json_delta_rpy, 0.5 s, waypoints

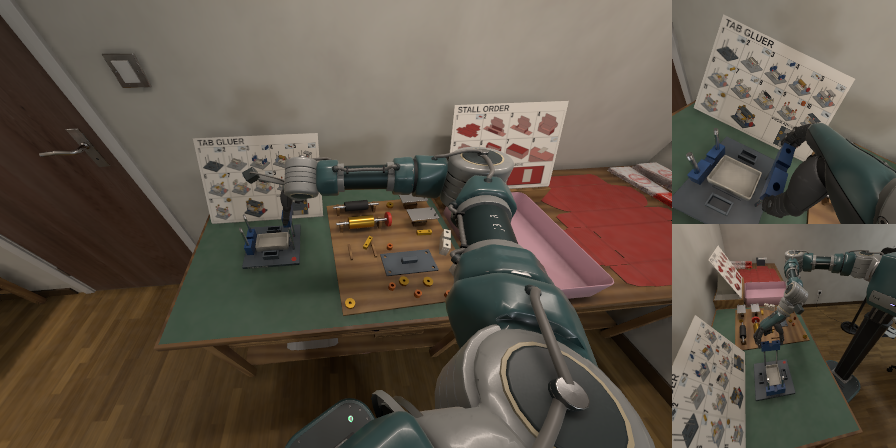R 608 -159 169, 13 24 -96, 90 -43 1, 75, tips 16 2 124, 24 92 126, 6 92 125, -10 43 56, -22 41 51. Base. Head -30 47. Camera 123 -44 622, 59 -34 -73, -50 -86 0

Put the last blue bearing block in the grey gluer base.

{"arm": {"position": {"x": -0.2, "y": 0.3, "z": -14.4}, "rotation": {"roll": 0.0, "pitch": 0.1, "yaw": 0.0}, "grip": 0.63, "thumb": {"thumb_x": -0.3, "thumb_y": 15.7, "thumb_z": 0.3}, "index": {"index_x": 0.0, "index_y": -7.4, "index_z": 0.1}, "middle": {"middle_x": 0.0, "middle_y": -7.0, "middle_z": -0.8}, "ring": {"ring_x": -0.2, "ring_y": 0.3, "ring_z": -0.3}, "little": {"little_x": 0.4, "little_y": 0.0, "little_z": 0.0}}}
